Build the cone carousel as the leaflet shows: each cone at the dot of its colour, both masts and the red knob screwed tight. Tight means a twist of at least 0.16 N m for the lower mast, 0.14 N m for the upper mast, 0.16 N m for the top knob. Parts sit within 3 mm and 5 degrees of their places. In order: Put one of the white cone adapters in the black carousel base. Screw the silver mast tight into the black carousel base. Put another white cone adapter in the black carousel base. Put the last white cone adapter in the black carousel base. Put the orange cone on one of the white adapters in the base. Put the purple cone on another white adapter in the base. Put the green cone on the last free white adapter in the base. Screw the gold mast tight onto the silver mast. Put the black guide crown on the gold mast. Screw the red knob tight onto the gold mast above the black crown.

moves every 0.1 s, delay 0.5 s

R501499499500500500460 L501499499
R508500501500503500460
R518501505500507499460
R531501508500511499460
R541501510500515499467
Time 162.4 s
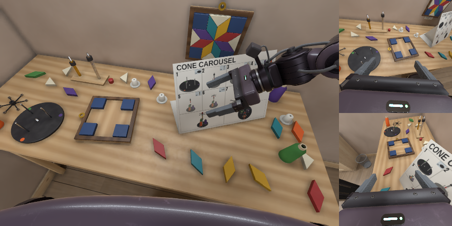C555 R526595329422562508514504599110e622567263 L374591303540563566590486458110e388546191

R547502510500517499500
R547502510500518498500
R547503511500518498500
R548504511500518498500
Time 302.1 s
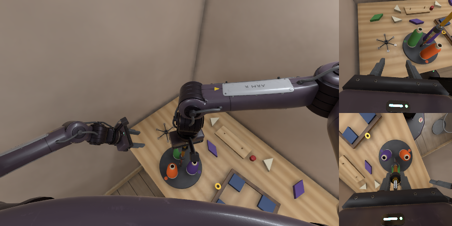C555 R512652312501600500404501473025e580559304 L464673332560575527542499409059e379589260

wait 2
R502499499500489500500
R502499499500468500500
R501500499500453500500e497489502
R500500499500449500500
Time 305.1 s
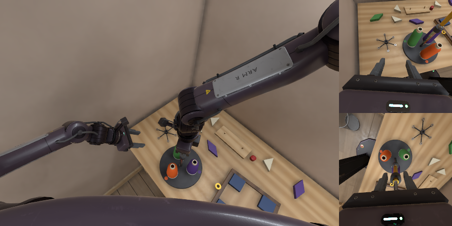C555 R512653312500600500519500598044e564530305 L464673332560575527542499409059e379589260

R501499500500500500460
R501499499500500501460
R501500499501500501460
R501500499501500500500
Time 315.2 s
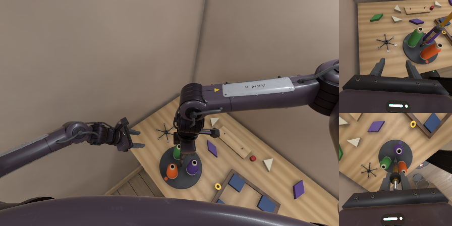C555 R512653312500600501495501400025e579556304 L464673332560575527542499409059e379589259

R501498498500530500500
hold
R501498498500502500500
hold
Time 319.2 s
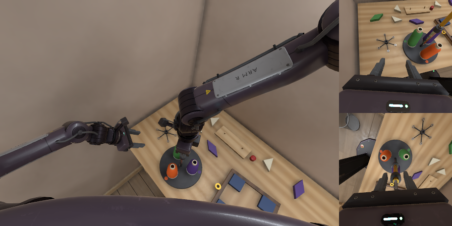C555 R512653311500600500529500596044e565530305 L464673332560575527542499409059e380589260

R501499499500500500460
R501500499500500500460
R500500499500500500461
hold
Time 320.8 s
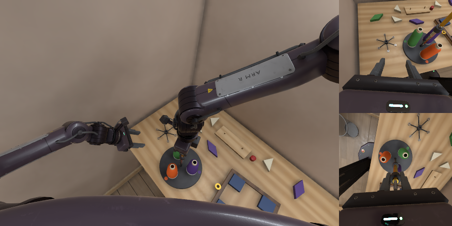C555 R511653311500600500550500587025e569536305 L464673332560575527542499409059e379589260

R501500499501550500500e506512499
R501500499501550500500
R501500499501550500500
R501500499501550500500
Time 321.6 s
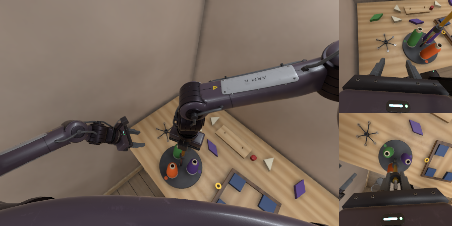C555 R511651312500600500589500454025e577547305 L464672332560575527542499409059e379588260

R502500498500550500500e497497501
R502500499500550500500
R501500498500549499500e498500501
R501499498500550500500e496499501
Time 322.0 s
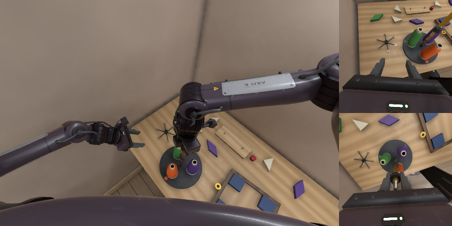C555 R511652312500600500532500405025e579554305 L464673332560575527542499409059e379589260

R502499498500550500500
R501499498500547500500
R501499499500530500500
R501499499500513500500
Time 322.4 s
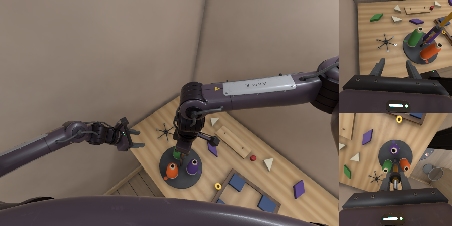C555 R512652312500600500467500406025e580555304 L464673332560575527542499409059e379589260

R501499499500504500500
hold
hold
hold
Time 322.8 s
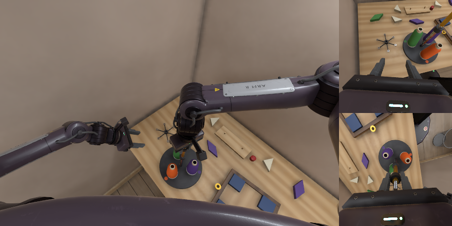C555 R512653312501600500411501455027e580558304 L464673332560575527542499409059e379589260

hold
hold
hold
R501499499500501500517
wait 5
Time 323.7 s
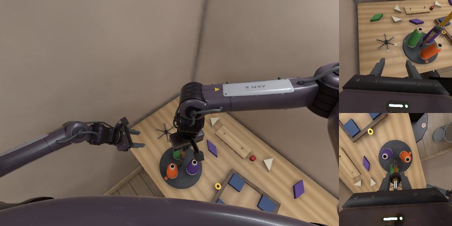C555 R512653312501600500408500460027e580559304 L464673332560575527542499409059e379589260

hold
hold
hold
R501490499e497485502 L510500508500496500491
R501480499e498474503 L521501519500491500500
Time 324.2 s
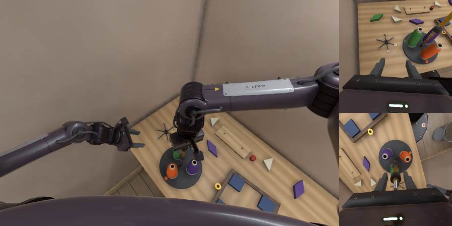C555 R512653312501600500408501461044e580559304 L464673332560575527542499409059e379589260

R501471499e500471500 L531502528501486500500
R502467499e500465498 L537505533501483500500
R502470499e499466497 L540511536500482500500
R501478498e495474498 L537518535500482501500
R500489498e497486499 L531527529501482501500
L524532522501483500500
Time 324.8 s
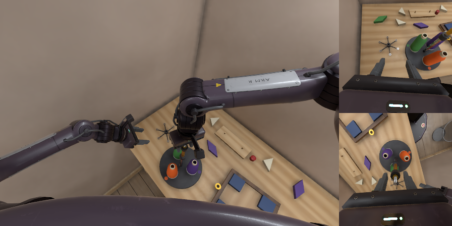C555 R512647312501600500408501461044e580553305 L470674338557575532550499413059e383593262

L515532512501487500500
R500499498 L507525506501490501500
L502515500501494501500
hold
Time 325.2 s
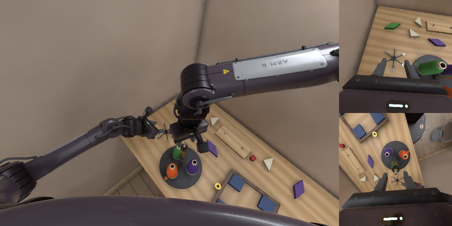C555 R512636312501600500408501460044e579539303 L486680354547575546571499430050e398607269

hold
L500499499500500500500
L500500500
hold
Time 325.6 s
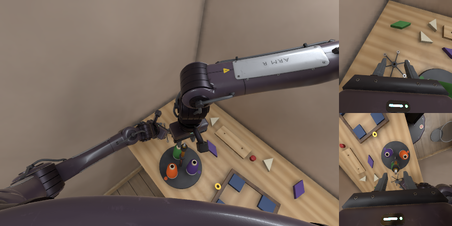C555 R512635312501600500408500461044e579538303 L491693359537575554583499444050e411615270

L500501499
L501510501
L501520503
L503523504
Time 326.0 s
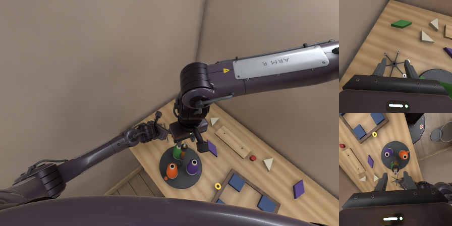C555 R512635312501600500408501461044e579538303 L491693359537575555583500444050e412615270

L504521504
L504517503
L502512501
L500505500
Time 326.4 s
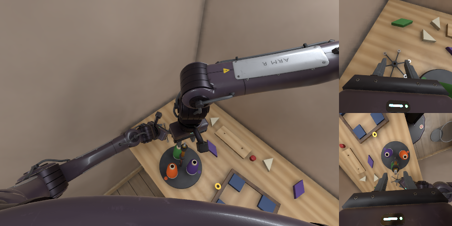C555 R512635312501600500408500461044e579538303 L491697360537575555583500444050e414616271

hold
hold
L500499499500500500460
L500499499500500500460
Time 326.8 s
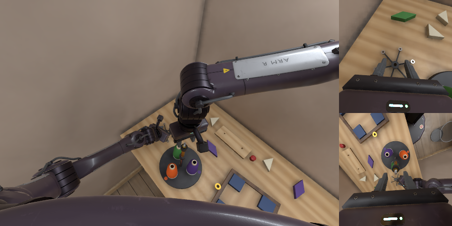C555 R512635312501600500408500461044e579538303 L492706362537575555583500444050e420617273

L501499499500500500460
hold
L500499499500500500461
hold
L500498499
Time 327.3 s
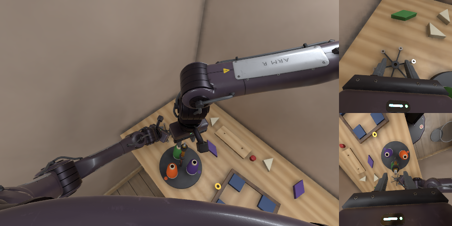C555 R512635312501600500408500461044e579538303 L493707362537575555583500444050e422617274

L500492499
L500485499
L500478499
L500476499
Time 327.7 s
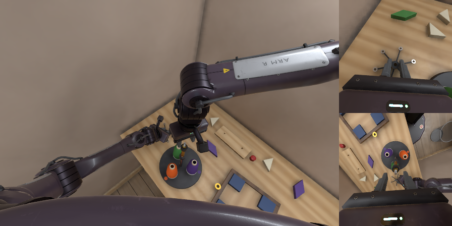C555 R512635312501600500408500461044e579538303 L493707362537575555583500444021e422617274

L500484500
L500494499
hold
hold
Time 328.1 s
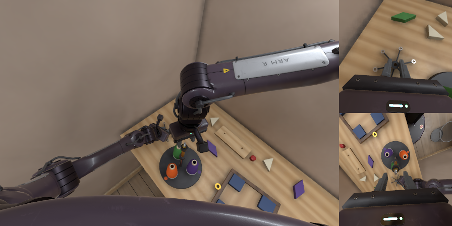C555 R512635312501600500408500461044e579538303 L492704362537575555583500444020e420617273

R510499503503489500500 L502488497500502500500
R520499506506477499500 L504475494500504500500e491497498
R532499506509466498500 L505462491500506500500
R542498506511457497500e534487479 L507454488500507500500
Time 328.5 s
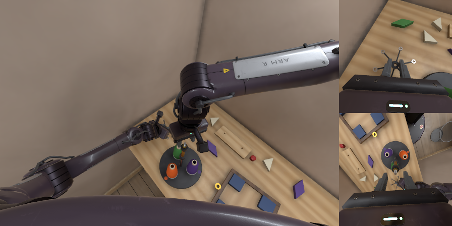C555 R512635312501600500408500461044e579538303 L493697362537575555583500444020e416615273

R545499504512454494500e537487475 L506451487500508500500
R545501502512453492500e537493472 L506451485500508500500
R542503500511454490500e537499470 L506453483500508500500
R540505499511456489500e535500467 L507454482500508500500
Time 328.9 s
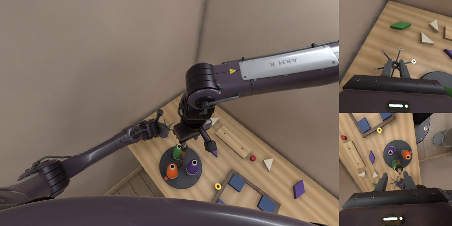C555 R516635313501600504416503446044e582536301 L493692361539575554581500442020e414615272

R537506498511460488500 L507459481500508500500
R535505498511462487500 L507462482500507500500
R532506497510466486500 L507466482500506500500
R527507495509471487500 L507471483500506500500
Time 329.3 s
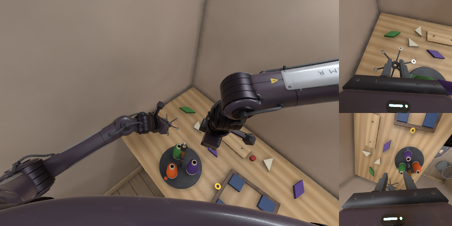C555 R534636317500598522469521407044e598532291 L495671356544575549574500433020e405610272

R523508494507474488500 L506474483499505500500
R521508494507475488500e524532449 L505476483499504500500
R520509494508476487500e521539441 L506478482500505500500
R519511493508477487500e512535440 L508479480500505500500
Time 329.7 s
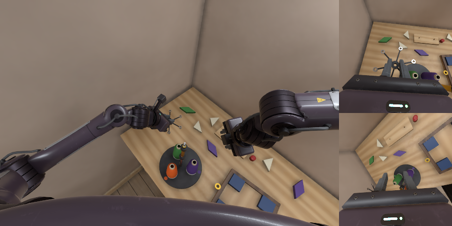C555 R551638317498593537533536413044e614534275 L499653348550575544566500425020e400607273

R518511492507477487500 L508480480500505500500
R518512492507476486500 L508480478500505499500
R516516493508475484500e499508466 L510480472500505499500
R514518492509475482500e500498484 L512481467500506500500
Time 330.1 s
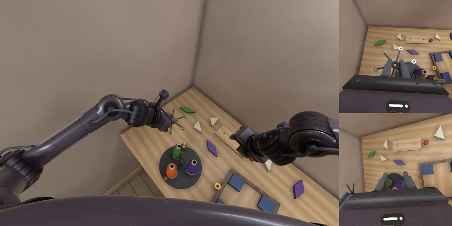C555 R561642315497588547571535439044e626544255 L501641341553575540560500420020e400604276

R511517492508478484500e500496495 L513488464500507500500
R508513494507483487500e502498504 L513498464500507500500
R503507496505489492500 L510508472499505500500
L506513484500504500500
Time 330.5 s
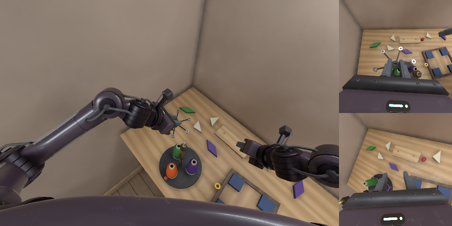C555 R569647312496583555593524471044e628556230 L505633333556575536554500416020e400603279

L502510492
R498499500500500499500
hold
L499500499
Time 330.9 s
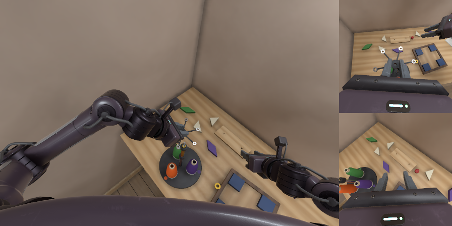C555 R575655310496577564600503503044e628555225 L511628318559575531546500411020e403605280

hold
hold
R498499498 L498499498
R496499498 L497499498
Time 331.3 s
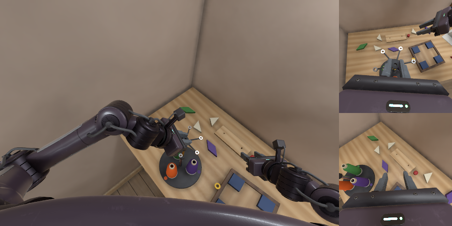C555 R575656309496576565600499507044e628555226 L513632314560575528543500410020e402606277

hold
hold
hold
L499500499500501500500
L499502498
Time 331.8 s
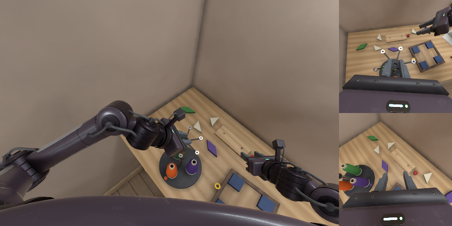C555 R575656309496576565600499507044e628555226 L513632313560575528543500410020e402606277

L498506498
L498509499
L499511499
L499511499
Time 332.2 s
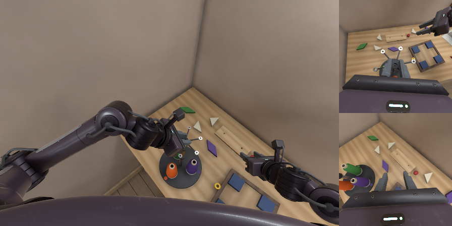C555 R575656309496576564600499507044e628556227 L513632313560575528542500409020e402606277

L499507499500500500500
hold
hold
hold
